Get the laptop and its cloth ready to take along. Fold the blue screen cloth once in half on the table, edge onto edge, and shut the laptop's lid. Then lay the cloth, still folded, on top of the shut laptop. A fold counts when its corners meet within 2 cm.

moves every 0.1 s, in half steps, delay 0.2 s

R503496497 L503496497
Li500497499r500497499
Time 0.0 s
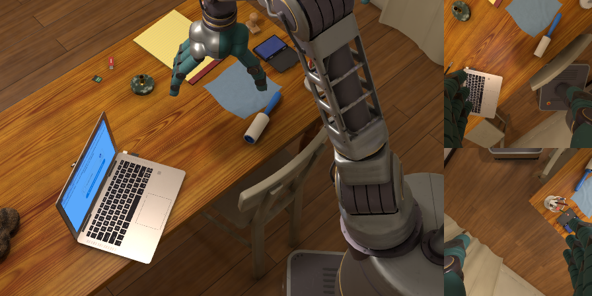C557 R639818593501600500400501506201t500381732i537616735m500616735r463616735e686704494 L503832517500600500600500494202t500620732i537383734m500383734r463383734e539677436

Li500483493r500483493
Li500472487r500472487
Li500463478r500463478
hold
Li500481485r500481485
hold
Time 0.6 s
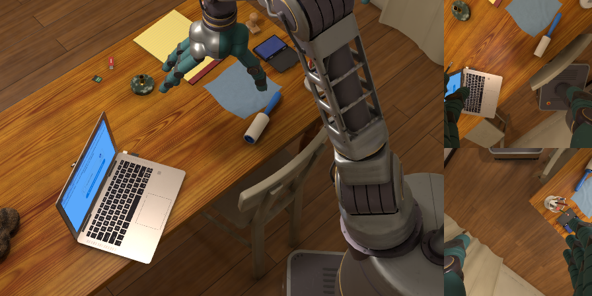C557 R639818593501600500400501506201t500381732i537616735m500616735r463616735e686704494 L503832517500600500600500494202t500620732i537349718m500383734r463349718e539677436

hold
hold
Ri500504499r500504499
Ri500517493r500517493
Ri500527487r500527487
Ri500537478r500537478
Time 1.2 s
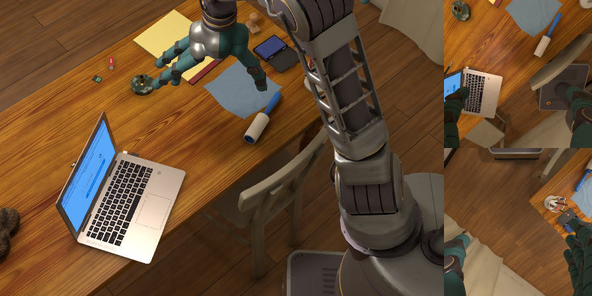C557 R639818593501600500400501506201t500381732i537619734m500616735r463619734e686704494 L503832517500600500600500494202t500619732i537337707m500383734r463337707e539677436

Ri500526483r500526483
Ri500519485r500519485
Ri500510492r500510492
hold
Rt500501500 Lm500501500
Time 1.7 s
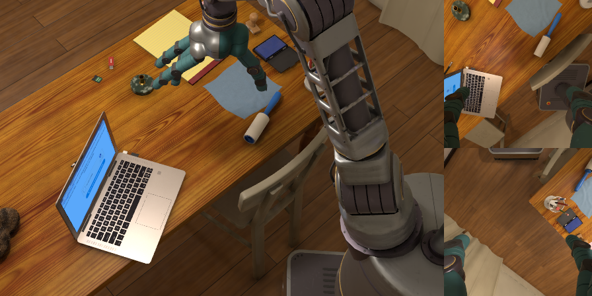C557 R639818593501600500400501506201t500380732i537660710m500616735r463660710e686704494 L503832517500600500600499494202t500619732i537337707m500383734r463337707e539677436

R490504490500498500500t500506500m500494500 L498500513500496500500t500494500m500506500
R471514478501494501500t500512500m500489500 L494508534500492500500t500488500m500512500
R446528464503488500500t500511500m500489500 L489516555497486500500t500489500m500512500
R427538453503484500500t500509499m500489499 L484520565497484500500t500491500m500511500
R415544446503482500500t500507499m500489499 L483522569499484501500t500493500m500511500
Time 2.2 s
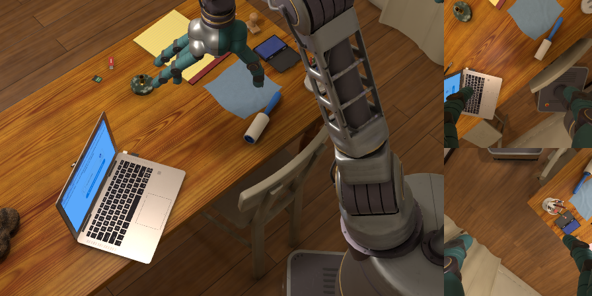C557 R635820590500600500400500503189t500389732i537664707m500607735r463664707e685703494 L502833521501600499600499498189t500611732i537337707m500393735r463337707e540678440

R414544442504480502500t500506500m500489500 L483522569499484501500t500494500m500511500
R415544440504480502500t500507500m500488500 L484520570500482503500t500494499m500511499
R416544442503480503500t500507500m500487500 L484520570501482501500t500493499m500511500
R415546443503482503500t500508500m500488500 L486520569501484501500t500492499m500512500
R412546443503482503500t500508500m500488500 L484522570501484501500t500491500m500513500
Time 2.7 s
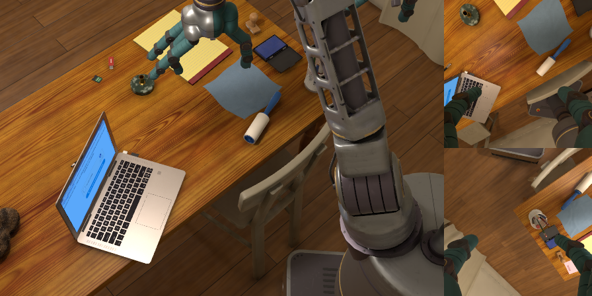C557 R612833577500600503401501486160t500400732i537664707m500589735r463664707e677701492 L497840540502600495599499515161t500600732i537336707m500411734r463336707e542686464

R414544442503480503500t500509500m500488500 L486524569500484503500t500491500m500512500
R415544443503480503500t500509500m500488500 L486524569500482503500t500491500m500512500
R415546443503480503500t500510500m500488500 L489528566501482501500t500491500m500512500
R413546444503482503500t500510500m500488500 L492532566501480501500t500490500m500512500
R412548451503480503500t500510500m500488500 L493538562501480501500t500490500m500512500
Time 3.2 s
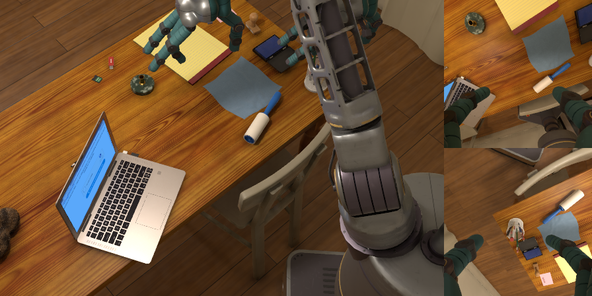C557 R589846563499600506405501469130t500412732i537664707m500570734r463664707e666703492 L493847559504600492595499531130t500588732i537336707m500429734r463336707e543699484

R410550461503480503500t500510500m500488500 L497542561501480501500t500489500m500512500
R411556471504480504500t500510500m500488500 L500548555501480501500t500489500m500512500
R410560481504480504500t500510500m500488500 L506554550501482501500t500490500m500512500
R411564491503480506500t500510500m500488500 L512558541501482501500t500490500m500512500
R412566504503480506500t500511500m500488500 L518562533501482501500t500488500m500512500
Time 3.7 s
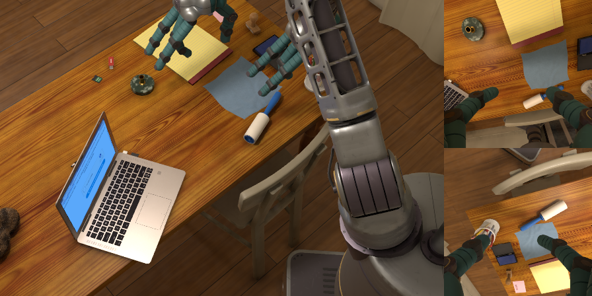C557 R565860553497600508412501453097t500426732i537664707m500552734r463664707e649710494 L492859575506599490587500548097t500573732i537336707m500448735r463336707e543716501

R415566512506480506500t500511500m500488500 L521566524501484501500t500488500m500512500
R415568518506480506500t500512500m500495500 L525566518503484500500t500488500m500505500
R418566521506482506500t500512500m500496500 L525566512501484499500t500488500m500505500
R422566522506482506500t500512500m500498500 L525566512501482499500t500488500
R432554518507484507500t500513499 L525562512500484500500t500488500
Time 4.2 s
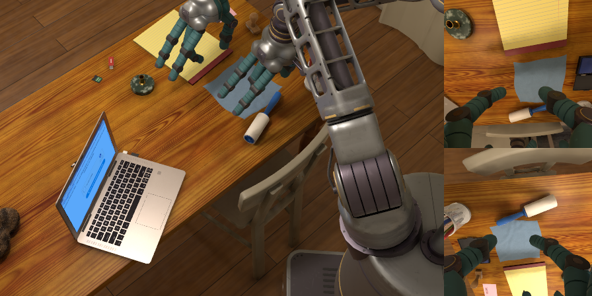C557 R541879555495600508422501438066t500442732i537664707m500537734r463664707e632729500 L496877583508599490578500562066t500557732i537336707m500463735r463336707e544731511

R449540513507488507500t500513499 L522550509500488500500t500488500
R470520509t500501500m500499500 L515528505501492501500t500499500m500502500
Rt500504499i500498502m500490498r500498502 Lt500495498i500504504m500509497r500504504
Rt500502500i500499500m500499500r500499500 L503496497503500500500t500497500i500499500m500499500r500499500
R506492500501500504500t500505500i500500499m500502500r500500499 Lt500495500m500497501
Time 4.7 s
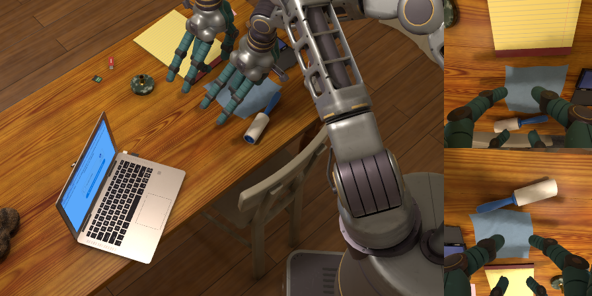C557 R527891559492599509429501430050t500456732i537664707m500535734r463664707e620748502 L501891586510599489571501571049t500544732i537336707m500466734r463336707e545741517

Ri500502498m500505501r500502498
Rt500504500 Li500501500m500502500r500501500
Rt500504499i500497503m500492498r500497503 Lt500494498i500505504m500511497r500505504
Rt500502500i500499501m500501500r500499501 Lt500498500i500499499m500499500r500499499
R503492497 L504492496
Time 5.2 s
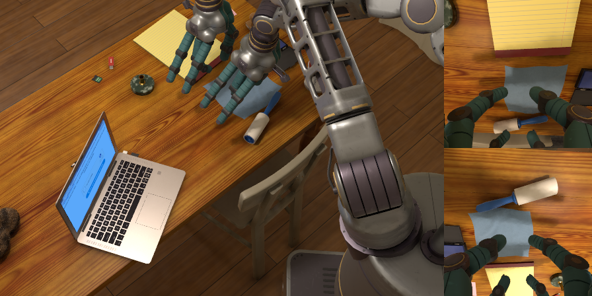C557 R528891559490599510429500430045t500461732i537665706m500534734r463665706e621747503 L501891586510599490571500570044t500539732i537338708m500467734r463338708e545741516

Rm500504501 L504492496t500501501
Ri500501499r500501499 L503492497
hold
hold
R503518497 L504520496
R504544496 L506544494
